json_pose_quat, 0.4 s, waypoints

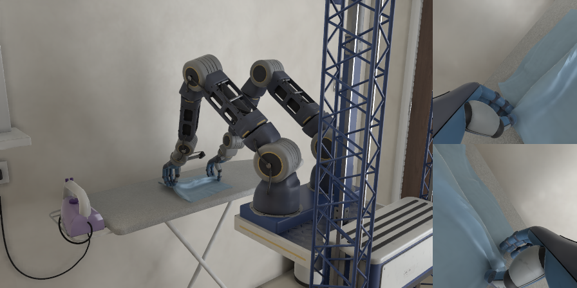R 744 -49 896, 3 -5 -100, 99 12 3, 42, tips 13 16 104, 17 67 105, 4 75 105, -10 71 102. L 725 175 925, 0 0 -100, -100 -8 0, 0, tips 13 -36 102, 17 -48 104, 3 -46 105, -10 -44 102. Camera -620 1012 1498, 76 -60 -25, -62 -79 0
{"right": {"position": [0.744, -0.049, 0.896], "rotation": [0.027, 0.665, 0.746, -0.007], "gripper": 0.042, "thumb": [0.013, 0.016, 0.104], "index": [0.017, 0.067, 0.105], "middle": [0.004, 0.075, 0.105], "ring": [-0.010, 0.071, 0.102]}, "left": {"position": [0.725, 0.175, 0.925], "rotation": [0.001, 0.736, -0.677, 0.000], "gripper": 0.000, "thumb": [0.013, -0.036, 0.102], "index": [0.017, -0.048, 0.104], "middle": [0.003, -0.046, 0.105], "ring": [-0.010, -0.044, 0.102]}}

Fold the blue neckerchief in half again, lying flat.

{"right": {"gripper": 0.053, "thumb": [0.013, 0.007, 0.105], "index": [0.017, 0.072, 0.106], "middle": [0.004, 0.072, 0.106], "ring": [-0.010, 0.073, 0.102]}, "left": {"thumb": [0.013, -0.041, 0.100], "index": [0.017, -0.045, 0.103], "middle": [0.003, -0.046, 0.104]}}
